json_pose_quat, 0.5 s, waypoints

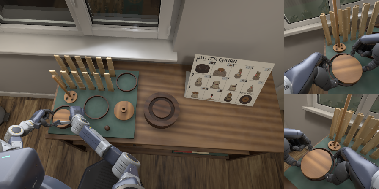R 352 274 63, -17 38 -91, 91 41 0, 30, tips 14 16 124, 14 78 125, 6 44 74, -10 41 66, -22 39 60. L 307 371 64, 18 -38 -91, -91 -42 0, 29, tips 14 -16 124, 15 -78 125, 6 -44 75, -10 -40 66, -21 -39 60. Base. Camera 160 -213 1195, 37 12 -92, 31 -95 0
{"right": {"position": [0.352, 0.274, 0.063], "rotation": [0.180, -0.529, -0.821, -0.116], "gripper": 0.030, "thumb": [0.014, 0.016, 0.124], "index": [0.014, 0.078, 0.125], "middle": [0.006, 0.044, 0.074], "ring": [-0.010, 0.041, 0.066], "little": [-0.022, 0.039, 0.060]}, "left": {"position": [0.307, 0.371, 0.064], "rotation": [0.115, 0.822, -0.527, 0.180], "gripper": 0.029, "thumb": [0.014, -0.016, 0.124], "index": [0.015, -0.078, 0.125], "middle": [0.006, -0.044, 0.075], "ring": [-0.010, -0.040, 0.066], "little": [-0.021, -0.039, 0.060]}, "base": [0.000, 0.000, 0.000]}

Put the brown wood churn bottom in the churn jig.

{"right": {"position": [0.351, 0.277, 0.078], "rotation": [0.181, -0.528, -0.821, -0.117], "gripper": 0.028, "thumb": [0.015, 0.016, 0.125], "index": [0.015, 0.076, 0.125], "ring": [-0.010, 0.040, 0.066], "little": [-0.021, 0.039, 0.060]}, "left": {"position": [0.307, 0.368, 0.077], "rotation": [0.116, 0.821, -0.529, 0.182], "thumb": [0.016, -0.016, 0.125], "index": [0.015, -0.077, 0.125], "middle": [0.006, -0.043, 0.074], "ring": [-0.010, -0.041, 0.067]}}
